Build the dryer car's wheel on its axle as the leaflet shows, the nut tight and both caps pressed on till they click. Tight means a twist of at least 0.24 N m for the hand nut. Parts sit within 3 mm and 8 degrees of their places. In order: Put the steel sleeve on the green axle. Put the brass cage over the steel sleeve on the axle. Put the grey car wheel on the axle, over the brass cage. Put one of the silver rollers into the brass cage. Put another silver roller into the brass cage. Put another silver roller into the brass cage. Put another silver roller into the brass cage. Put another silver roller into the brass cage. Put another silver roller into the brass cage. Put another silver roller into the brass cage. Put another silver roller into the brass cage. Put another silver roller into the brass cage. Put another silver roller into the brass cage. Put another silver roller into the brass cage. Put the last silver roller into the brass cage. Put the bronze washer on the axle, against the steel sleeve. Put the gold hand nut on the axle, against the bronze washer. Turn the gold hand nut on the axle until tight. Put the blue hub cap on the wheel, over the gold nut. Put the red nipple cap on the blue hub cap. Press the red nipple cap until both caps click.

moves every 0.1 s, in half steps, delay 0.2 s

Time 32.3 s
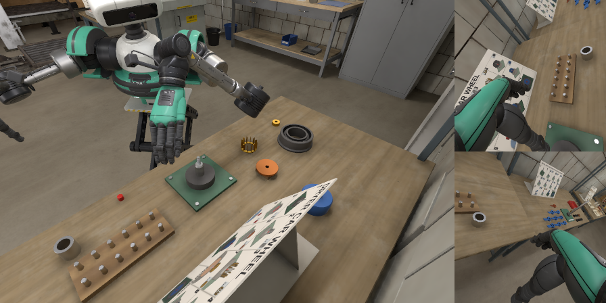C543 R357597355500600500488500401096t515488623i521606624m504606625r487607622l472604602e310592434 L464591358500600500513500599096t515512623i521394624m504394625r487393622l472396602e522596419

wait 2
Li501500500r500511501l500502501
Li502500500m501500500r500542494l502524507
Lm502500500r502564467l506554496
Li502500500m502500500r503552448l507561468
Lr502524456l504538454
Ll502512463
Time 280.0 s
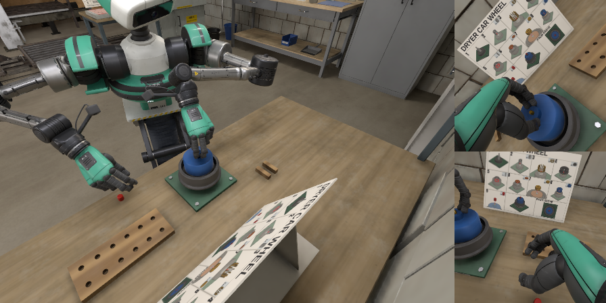C543 R426626358532593520560497420036t515521625i523572626m506572626r490541566l479539560e317585402 L477616377500600500452500588024t515472624i524435625m506432625r490457556l478458551e534583450

R460550508467484546500 L508472502499502502500t500511500i500489500m500491500r500501503
R473548506480490529500 L535472509495506515500t500509500m500494499r500502507l501502506
R484542505492496512500 L566484517490510532500m500498500r500500504e558514602
R495524503 L599504525483514547500r500500504l500500503e572526659
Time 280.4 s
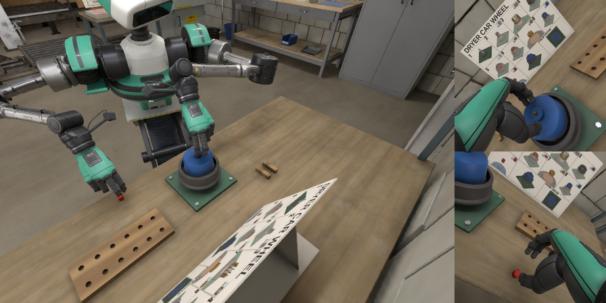C543 R416637358501600501569500428036t515521625i523572626m506572626r490541566l479539560e317586402 L479611378497600499454500589043t515482624i524424625m506423625r490458560l478460554e536583453

L616520530478516556500r500500502l500500502e560526689
L624528533477518560500r500500502l500500502e538516694
L623526530477518560500
L615522528478516556500r500501501
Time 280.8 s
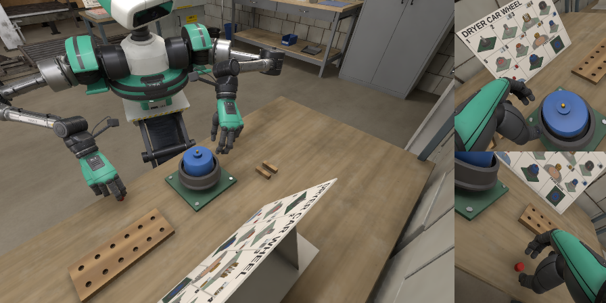C543 R416640359500600500569500428036t515521625i523572626m506572626r490541566l479539560e317587402 L502615384456589488467497594046t515483624i524423625m506423625r490459564l479460559e547587486

L604526522481514548500r500501501l500501501
L583520516484510537500
L558514510488506526500r500500501
L530506505494502513500
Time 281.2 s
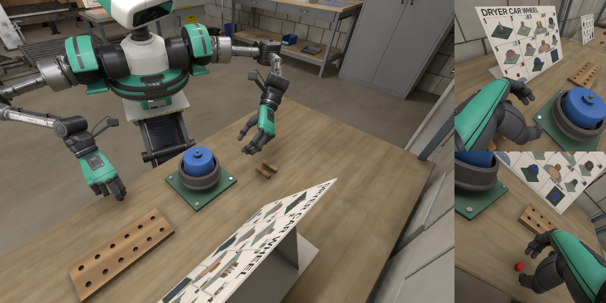C543 R415640359500600500569500428036t515521625i523572626m506572626r490541566l479539560e317587402 L520618388431570483476500597046t515483624i524423625m506423625r490460566l478461560e547587504

hold
hold
hold
hold
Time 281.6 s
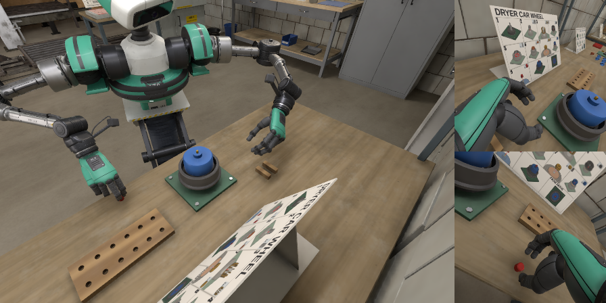C543 R415640359500600500569500428036t515521625i523572626m506572626r490541566l479539560e317587402 L522619388428567482477500597046t515483624i524423625m506423625r490460566l478461560e547587505

R499516502
R497532503
R497540503
R500534500
R500522500
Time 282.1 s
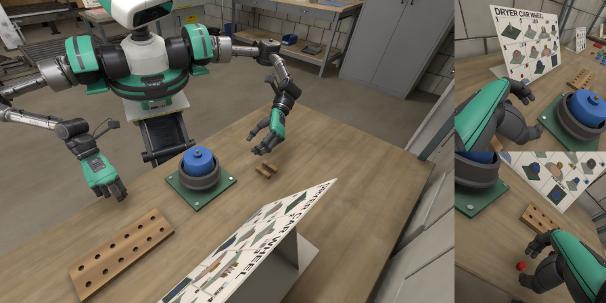C543 R415645359500600500569500428036t515521625i523572626m506572626r490541566l479539560e317588403 L522619388428567482477500597046t515483624i524423625m506423625r490460566l478461560e547587505

hold
L499500502
hold
hold
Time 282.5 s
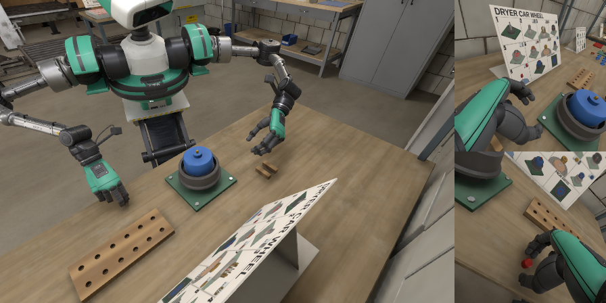C543 R415648359500600500569500428036t515521625i523572626m506572626r490541566l479539560e317588402 L522619388428567483477500597046t515483624i524423625m506423625r490460566l478461560e547587505

Rt500507500i500494500m500494500
hold
Ri500494500m500494500
Rt500505500i500494500m500494500
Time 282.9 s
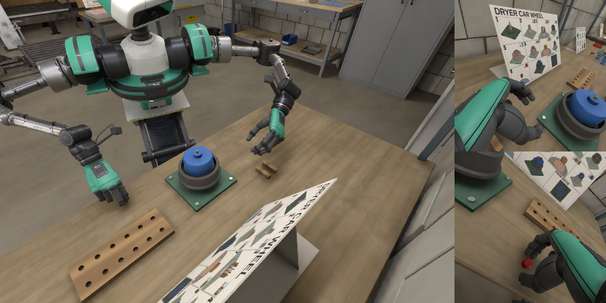C543 R415648359500600500569500428027t515526625i523568626m506568626r490541566l479539560e317588402 L522619388428567483477500597046t515483624i524423625m506423625r490460566l478461560e547587505

Rt500505500i500494500m500494500
Ri500494500m500494500
Rt500505500i500494500m500494500
Rt500505500i500494500m500494500
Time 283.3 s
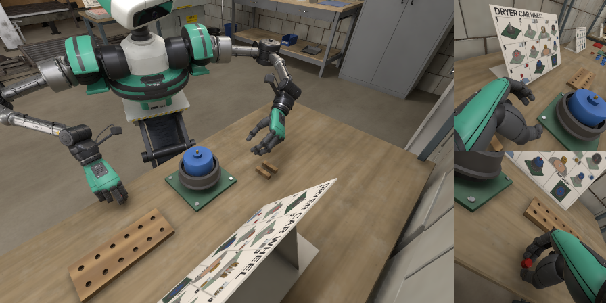C543 R415648359500600500569500428014t515532625i523561626m506560626r490541566l479539560e317588402 L522619388428567483477500597046t515483624i524423625m506423625r490460566l478461560e547587505

Rt500504499i500498499m500498499
Rt501510496i499496498m500496497r500500498l500501498
Rt502517494i499493497m499493496r500500497l500500497
Rt502518494i498492497m499492496l501500497
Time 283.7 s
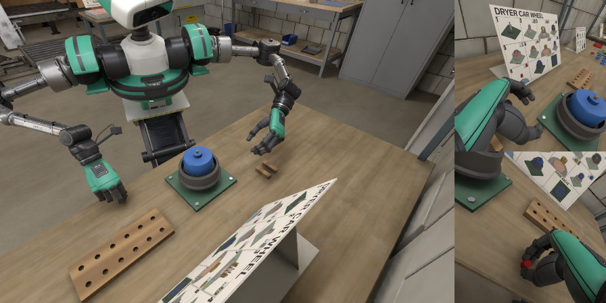C543 R415648359500600500569500428011t515533624i524559626m506559626r490541565l479539559e317588402 L522619388428567483477500597046t515483624i524423625m506423625r490460566l478461560e547587505

Ri498491497m499491496r500500497l501500497
R502496501r500500497
R502480501l500500498
R504460501t501517494r500500497l500500498
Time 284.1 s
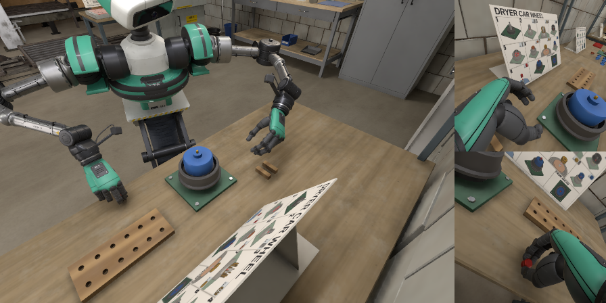C543 R415648359500600500569500428010t515534624i523559626m506558625r490541562l479539556e317588402 L522619388428567483477500597046t515483624i524423625m506423625r490460566l478461560e547587505

R524442510500502500500e514488483
R551434518500506500500i499490497m500493497r500500497l500501498
R584432526500510500500
R604436530500512500500
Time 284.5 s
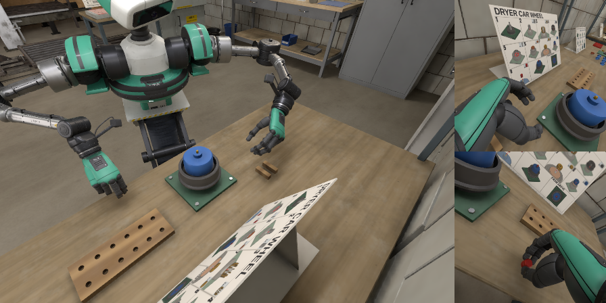C543 R422636361500600500567500426009t515534624i524559626m506558625r490540559l479540553e320587399 L522619388428568482477500597046t515483624i524423625m506423625r490460566l478461560e547587505

R616436532500514500500r500501498l500501498e612502418
R618438533500514500500e628492425
R619440535500514500500e637486436
R618442539500512500500r499501499l500501499e645480451
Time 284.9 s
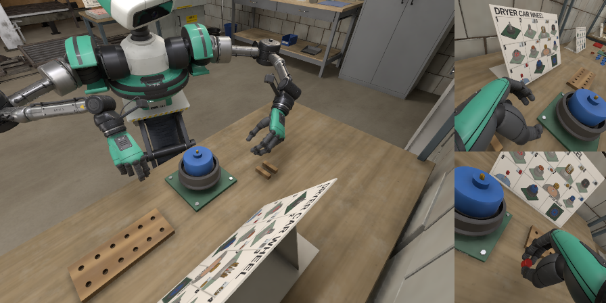C543 R445623368500600500560500420009t515534624i524558626m506558625r490541557l478541551e341587384 L522619388428568483477500597046t515483624i524423625m506423625r490460566l478461560e547587505

R616440538500512500500e640472467
R613438535500514500500
R601444532498512499500
R585462529498510499500
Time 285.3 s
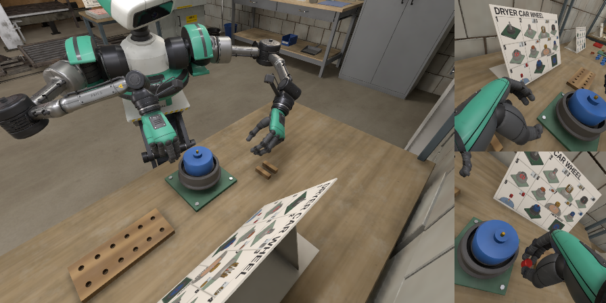C543 R465612374500600501553500415009t515534624i524558626m506558625r490542556l478542551e370582376 L522619388428568482477500597046t515483624i524423625m506423625r490460566l478461560e547587505

R557488520
R532508510500504500500
R511514504
hold
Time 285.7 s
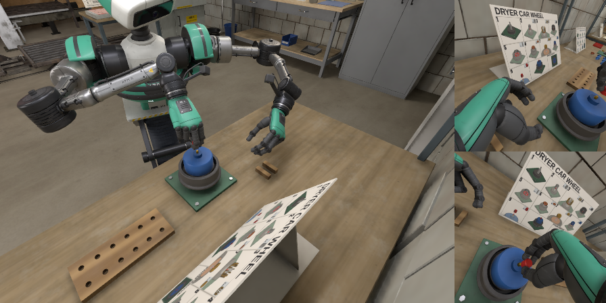C543 R479609379499600500548500412009t515534624i525558626m506558625r490542556l478542550e385579377 L522619388428567483477500597046t515483624i524423625m506423625r490460566l478461560e547587505

hold
R500500500
hold
R499502497t501516495i497490496r500501500
R497506497
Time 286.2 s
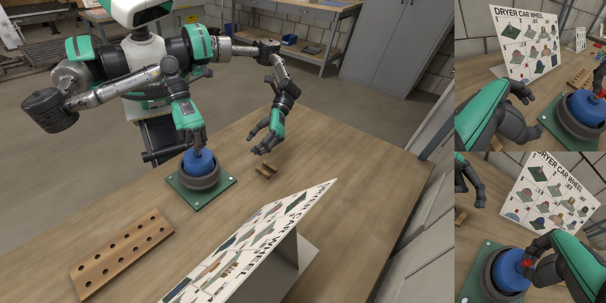C543 R479610378500600500548500413009t515534624i524558626m506558625r490542556l478542550e386580377 L522619388428567482477500597046t515483624i524423625m506423625r490460566l478461560e547587505

R495510496
R497512497
R498512499
R498514499
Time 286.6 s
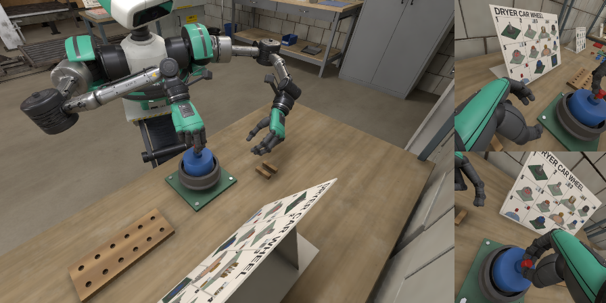C543 R478612378500600500548500413009t515534624i523558626m506558625r490543556l478542550e385581377 L522619388428567483477500597046t515483624i524423625m506423625r490460566l478461560e547587505

R498512499
hold
hold
hold
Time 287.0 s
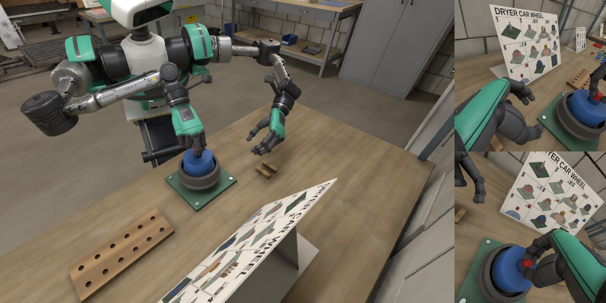C543 R478614378500600500549500413009t515534624i523558625m506558625r490543556l478542550e385582377 L522619388428567483477500597046t515483624i524423625m506423625r490460566l478461560e547587505

Rt500508497i499495498m500496498
Rt500499500i500499500m500499500
Ri500501500m500501500
Rt500499500i500502500m500502500
Rt500499500i500502500m500503500
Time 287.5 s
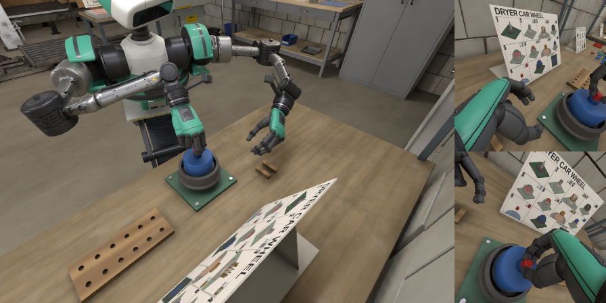C543 R478614378500600500548500413012t515532624i524559626m506559626r490543556l478542550e385582377 L522619388428567483477500597046t515483624i524423625m506423625r490460566l478461560e547587505

Rt500498500i500503500m500503500
Rt500492500i500509500m500510500r500500503l500499503
R500500500t500487500i500513500m500513500r500499504
Rt500488500i500513500m500513500l501498506
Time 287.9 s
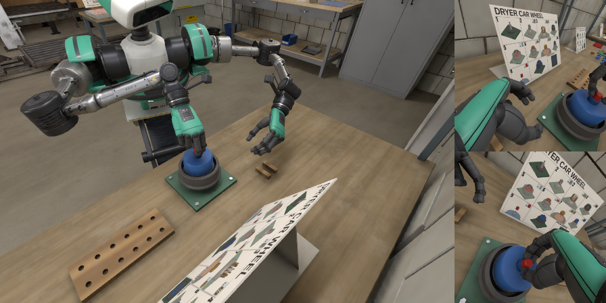C543 R478614378500600500548500413017t515531624i524562626m506562625r490543556l478542551e385582377 L522619388428567483477500597046t515483624i524423625m506423625r490460566l478461560e547587505

Rm501508500r500498505l500499503
Rr500500504l501498503
Rl501499503
Rr500500502
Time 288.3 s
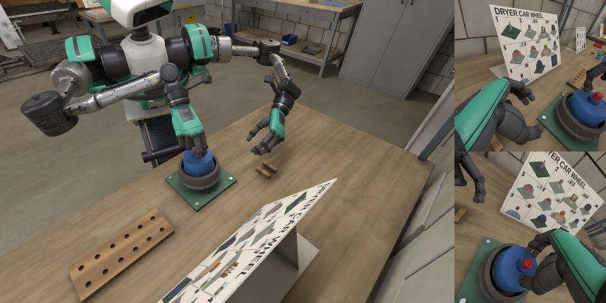C543 R478614378500600500548500413044t515518624i524576626m506576625r490541563l478540556e385582377 L522619388428567483477500597046t515483624i524423625m506423625r490460566l478461560e547587505

Rr500500502
R500492500l500500501
R500478500r500499501l500500501
R494470505r500499501e498480499
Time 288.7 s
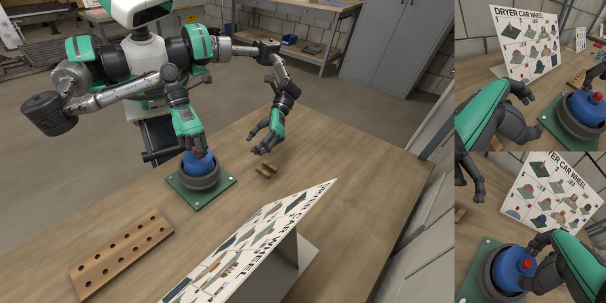C543 R478614378500600500548500413044t515517624i524577626m507577625r490541565l479539559e385582377 L522619388428567483477500597046t515483624i524423625m506423625r490460566l478461560e547587505

R485472514
R476482522
R473492525
R477500520
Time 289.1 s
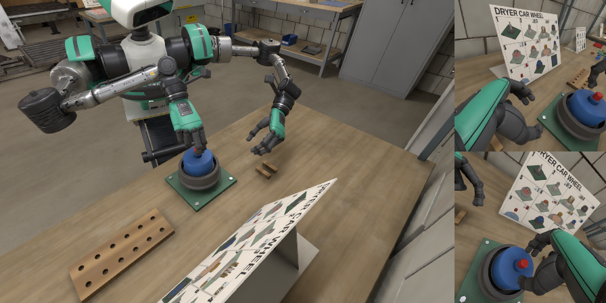C543 R476609379500600500549500413044t515517624i524577626m507577625r490540566l479539559e383579377 L522619388428567483477500597046t515483624i524423625m506423625r490460566l478461560e547587505

hold
R497500503
R500498500500500500500
hold
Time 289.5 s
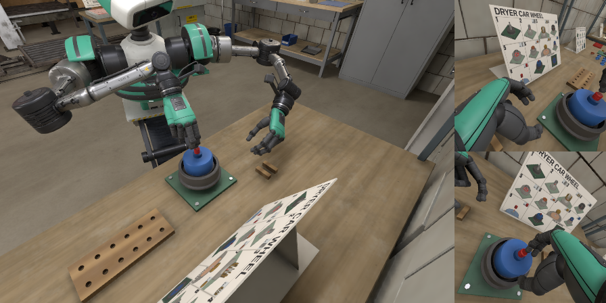C543 R473609383500600500548500413044t515517624i524577626m507577625r490540566l479539559e382579377 L522619388428567483477500597046t515483624i524423625m506423625r490460566l478461560e547587505

R500500500
R499506502
R500512500
R500514500
R500512500
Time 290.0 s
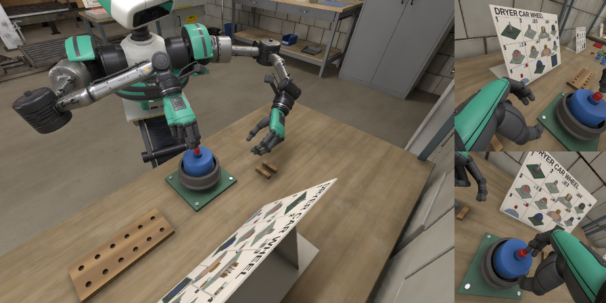C543 R473609383500600500548500413044t515517624i524577626m507577625r490540566l479539559e381580377 L522619388428568482477500597046t515483624i524423625m506423625r490460566l478461560e547587505

R498516499
R500516500i500499500
R500508500
R499498502
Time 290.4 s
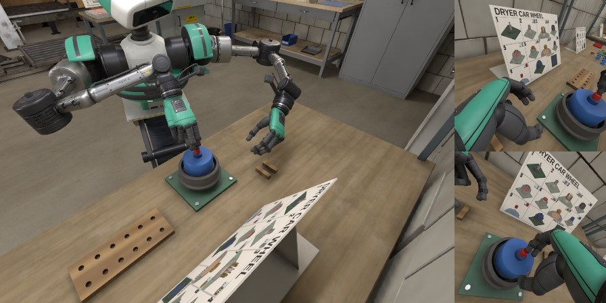C543 R473610382501600499548498413045t515517624i524577625m507577625r490540566l479539559e381581377 L522619389428568482477500597046t515483624i524423625m506423625r490460566l478461560e547587505

R499488502
R500480500
R498482499
hold
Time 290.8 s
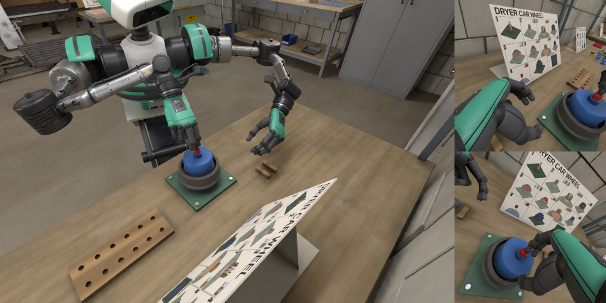C543 R473609383500600500548500413044t515517624i524576625m507577625r490540566l479539559e382580377 L522619388428567483477500597046t515483624i524423625m506423625r490460566l478461560e547587505

R499498502
hold
hold
R498482499t500495500i500506500m500505500 L510490514t500506500i500494500m500494500
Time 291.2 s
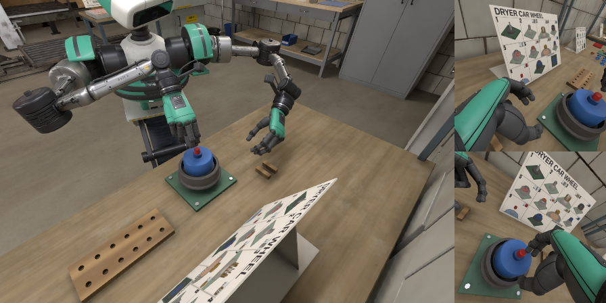C543 R473607383500600500548500413044t515517624i524576626m507577625r490540566l479539559e382579377 L522619388428568482477500597046t515483624i524423625m506423625r490460566l478461560e547587505

R492462500t500489500i500511500m500511500 L521476527t500511500i500489500m500489500
R471446499t500488500i500512500m500512500e477472499 L533462542t500511500i500489500m500489500
R444442497 L537456549
R413442496e418462500 L534460546
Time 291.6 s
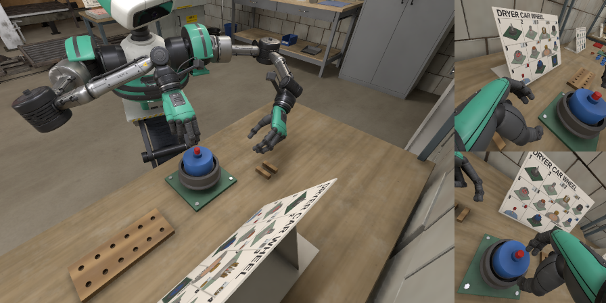C543 R472603383500600500548500413058t515510625i524584626m507584626r490540566l479539559e381577377 L525616392428568482476500597060t515491624i524415625m506415626r490460566l478461560e546584509

R392446496e396464505 L523472534
R390450495e396474511 L512484516
R404456493
R428468494 L500500500
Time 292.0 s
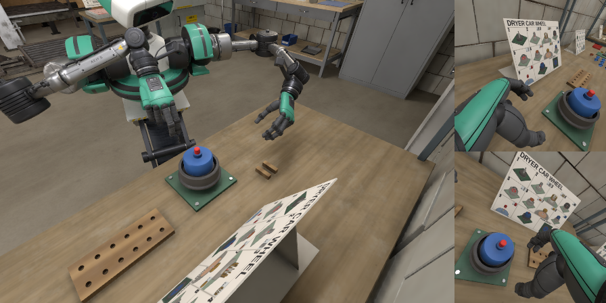C543 R454592382501600499548499413070t515505624i524589626m507589625r490540566l479539559e362570378 L531609400428568482476500597069t515495624i524411625m506411625r490460566l478461560e544580515

R451476495
R475486499
hold
hold
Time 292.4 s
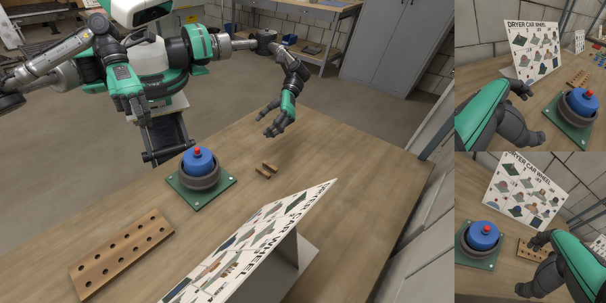C543 R441585381500600500549499413070t515505624i524589626m507589625r490540566l479539559e352570380 L531609400428567482477500597069t515495624i524411625m506411625r490460566l478461560e544580515

hold
hold
hold
hold
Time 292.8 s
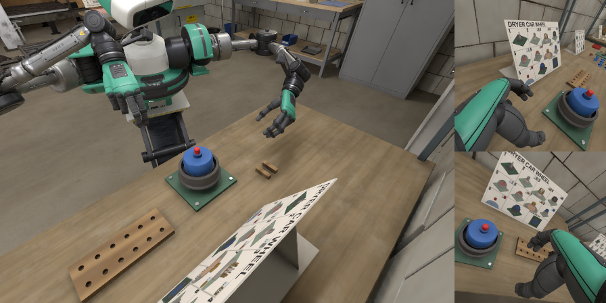C543 R440585381500600500549500413070t515505624i524589626m507589625r490540566l479539559e352570380 L531609400428567483477500597069t515495624i524411625m506411625r490460566l478461560e544580515

R500500500
hold
hold
hold
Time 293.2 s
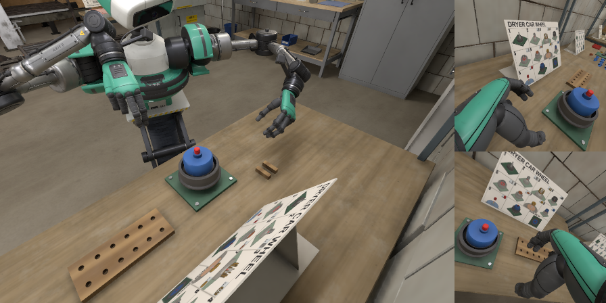C543 R440585381500600500548500413070t515505624i524589626m507589625r490540566l479539559e352570380 L531609400428567483477500597069t515495624i524411625m506411625r490460566l478461560e544580515

hold
hold
hold
hold
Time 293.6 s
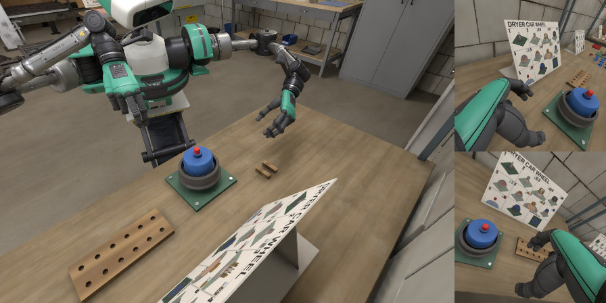C543 R440585381500600500548500413070t515505624i524589626m507589625r490540566l479539559e352570380 L531609400428567483477500597069t515495624i524411625m506411625r490460566l478461560e544580515

done
